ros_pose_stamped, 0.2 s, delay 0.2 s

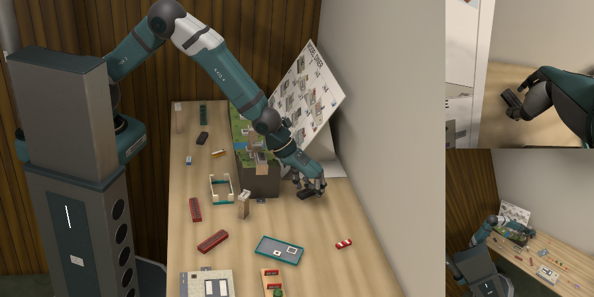R 99 -626 23, 19 -5 -98, -24 -97 0, 28, tips 15 17 124, 15 77 125, 6 43 74. Base. Camera -1026 -845 867, 78 33 -54, 39 -92 1
pose: {position: {x: 0.0988, y: -0.6260, z: 0.0226}, orientation: {x: 0.988, y: -0.118, z: 0.100, w: 0.013}}
gripper: {position: 0.0284}
thumb: {thumb_x: 0.0153, thumb_y: 0.0166, thumb_z: 0.1241}
index: {index_x: 0.0154, index_y: 0.0767, index_z: 0.1251}
middle: {middle_x: 0.0063, middle_y: 0.0432, middle_z: 0.0738}
base: {forward: 0.0000, left: 0.0000, turn_left: 0.000}

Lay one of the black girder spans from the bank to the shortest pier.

pose: {position: {x: 0.1009, y: -0.6256, z: 0.0158}, orientation: {x: 0.988, y: -0.118, z: 0.100, w: 0.012}}
gripper: {position: 0.0258}
thumb: {thumb_x: 0.0153, thumb_y: 0.0181, thumb_z: 0.1244}
index: {index_x: 0.0148, index_y: 0.0755, index_z: 0.1254}
middle: {middle_x: 0.0063, middle_y: 0.0432, middle_z: 0.0747}
base: {forward: 0.0002, left: 0.0000, turn_left: 0.000}
